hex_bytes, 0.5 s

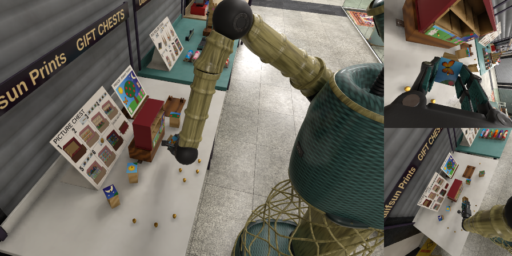R -28 836 838, -19 58 80, 54 -61 57, 45. Base. Camera 987, 3 66 75, 100 -5 0

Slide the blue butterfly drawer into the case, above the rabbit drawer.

7F288C849740B564D1AE8800800800
